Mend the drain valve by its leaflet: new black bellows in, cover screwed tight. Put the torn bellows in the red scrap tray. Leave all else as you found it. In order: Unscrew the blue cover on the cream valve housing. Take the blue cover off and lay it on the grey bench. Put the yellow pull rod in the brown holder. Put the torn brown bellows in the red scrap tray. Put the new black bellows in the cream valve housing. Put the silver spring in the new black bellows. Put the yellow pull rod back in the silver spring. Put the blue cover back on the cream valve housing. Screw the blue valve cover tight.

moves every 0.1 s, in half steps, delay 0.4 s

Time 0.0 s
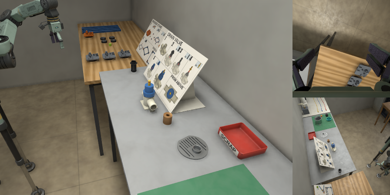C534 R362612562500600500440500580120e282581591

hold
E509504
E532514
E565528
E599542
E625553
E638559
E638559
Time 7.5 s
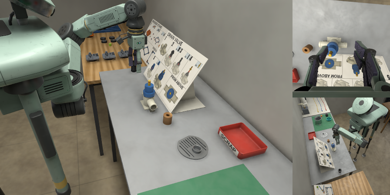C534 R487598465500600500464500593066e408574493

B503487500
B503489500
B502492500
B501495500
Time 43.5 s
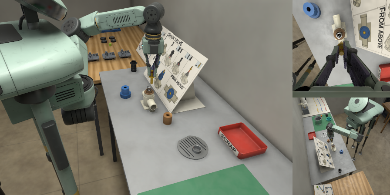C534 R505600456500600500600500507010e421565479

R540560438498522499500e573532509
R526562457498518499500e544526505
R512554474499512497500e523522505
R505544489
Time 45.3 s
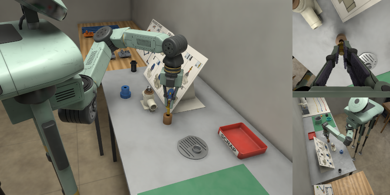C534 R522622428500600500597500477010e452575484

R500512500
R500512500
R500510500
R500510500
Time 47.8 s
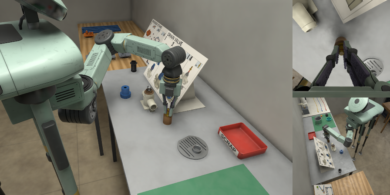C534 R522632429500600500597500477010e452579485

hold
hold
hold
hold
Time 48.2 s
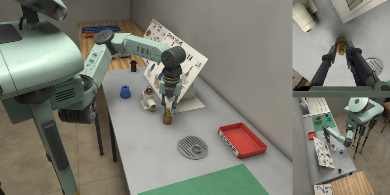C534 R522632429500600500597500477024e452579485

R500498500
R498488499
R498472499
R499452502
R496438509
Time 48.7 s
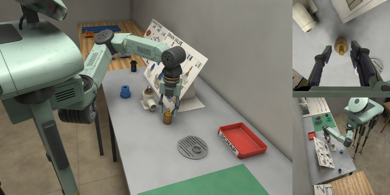C534 R522632429500600500597500477048e452579485

R480436530
R464442555
R451454578e426514514
R445470588e421528515
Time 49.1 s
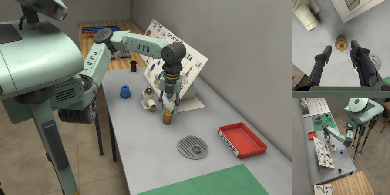C534 R522627429500600500597500477048e452577484

R442486593e416530512
R442496593e407508496
R453510576e420500491
R466520556
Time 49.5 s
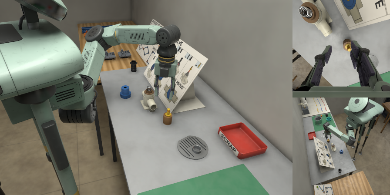C534 R516614439501600500597499477048e441576485

R482532531
R492542512
R497542501
R500534500
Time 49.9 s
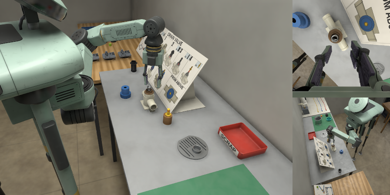C534 R504613457501600500597499477048e422579486

R500524500
R500514500
R500506500
hold
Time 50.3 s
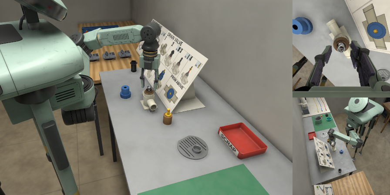C534 R502621461500600500597500477048e418583487

hold
R500500500500500500477
hold
hold
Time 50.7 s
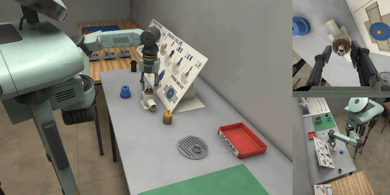C534 R502624461500600500597500477048e418585487

hold
hold
hold
hold
hold
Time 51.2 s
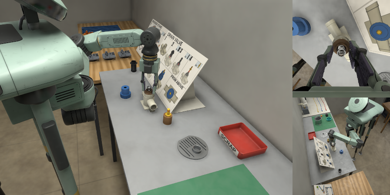C534 R501625461500600500597500477036e418585487

R503498499500500500490
R502486501
R500472500
R500454500
R500440500
R500436500
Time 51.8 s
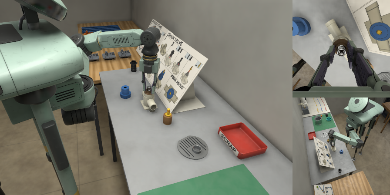C534 R502625461500600500597500477030e418585487

R499440497
R507452490
R515466481e527480496
R531476463
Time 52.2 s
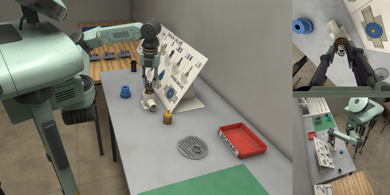C534 R502616461500600500597500477030e419581486

R549482446
R565488433
R575490425
R581494424e601482487
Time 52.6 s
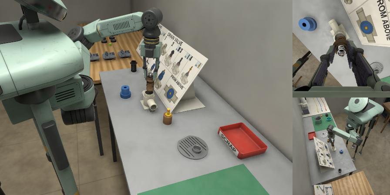C534 R503605459500600500597500477030e422575484

R584496423e616502490
R586500427e611500479
R586500430e608502470
R589500429e613512466
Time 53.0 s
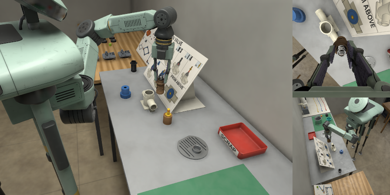C534 R514602448499600500597501477030e437567481

R593504434e607510460
R596506436e600502449
R597508439
R598510442
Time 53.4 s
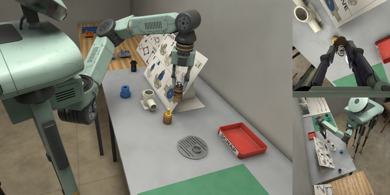C534 R534601431499600500597501477030e461566476

R600512446
R599514450
R601516451
R603522455
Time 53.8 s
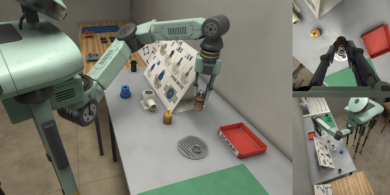C534 R553602417499600500597501477030e483567466

R600528460
R588534467
R566538476
R542538487
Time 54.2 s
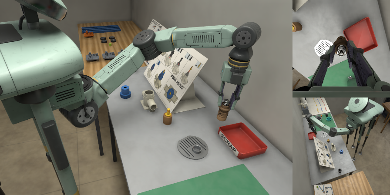C534 R574605405499600500597501477030e500569450

R519534496
R506524502
R501514503
R499508502
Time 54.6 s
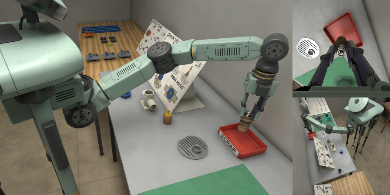C534 R592612398499600500597501477030e513575432

hold
R500500500
hold
R500500500
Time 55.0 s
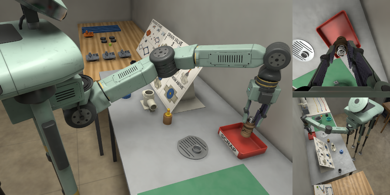C534 R595617397500600500597500477030e514578432

R500510500
R500522500
R500532500
R500534500
R499532502
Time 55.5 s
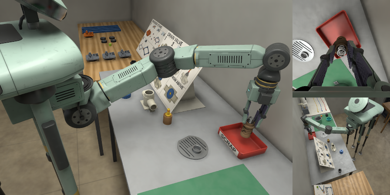C534 R594617397500600500597500477030e514578432

R499530502
R500522500
R500514500
R500506500
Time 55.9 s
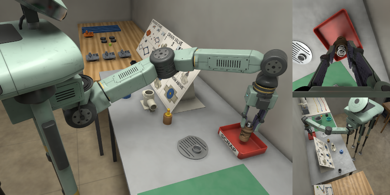C534 R594623397500600500597500477030e514580434

hold
hold
R500500500500500500519
hold
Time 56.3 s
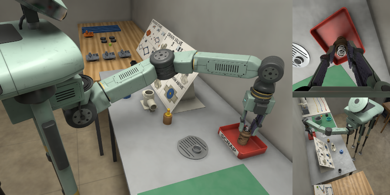C534 R594628397500600500597500477030e514582436

hold
hold
hold
hold
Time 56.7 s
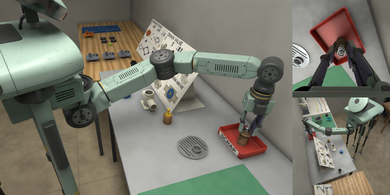C534 R594628397500600500597500477031e514582436

R500498500
R500486500
R501472498
R498464499
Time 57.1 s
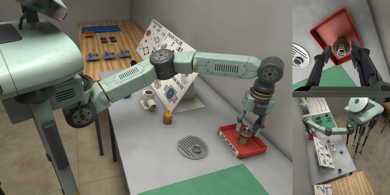C534 R594628397500600500597500477049e514582436

R494460501
R475468505
R452478512
R426486519
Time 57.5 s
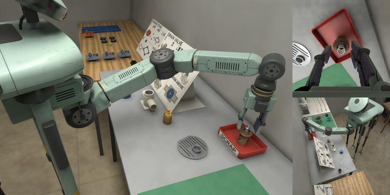C534 R594624397500600500597500477049e514581435

R408486524
R393488528e434484586
R389490531
R392492534
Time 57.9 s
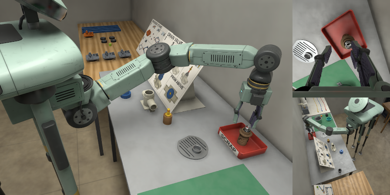C534 R588619399501600500597500477049e511577439

R392492537
R392494542
R394496545
R395496551
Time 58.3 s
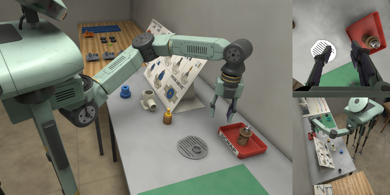C534 R566616405501600500597499477049e497573457

R397496555e407512554
R400496559e404520552
R403498561e401522545
R406498568e398526539
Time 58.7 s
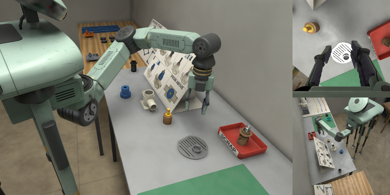C534 R546615412501600500597499477049e479571471

R411498574
R416498581
R419498583e388526515
R425498585e381508499
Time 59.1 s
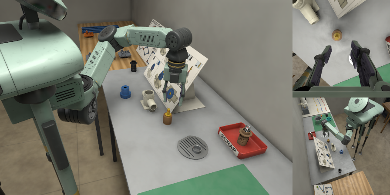C534 R523614426501600500597499477049e458574482

R427500591e372492484
R432500594e386498478
R438500598e399496472
R447500599e417502474
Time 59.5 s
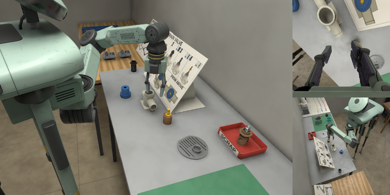C534 R505614443501600500597499477049e435580487

R451500604e428490467
R456502608e445498474
R461502611e462506485
R469504606e475496486
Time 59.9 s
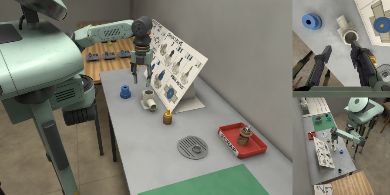C534 R492614463500600500597499477049e410580483

R473506611e486490488
R480504611502500501500
R483504613
R488506614
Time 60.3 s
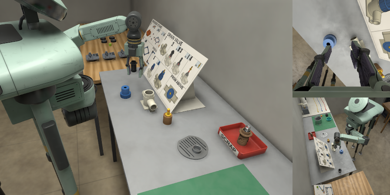C534 R483614485500600499597500477049e398581479

R491506613
R497506615
R501508615
R504510615
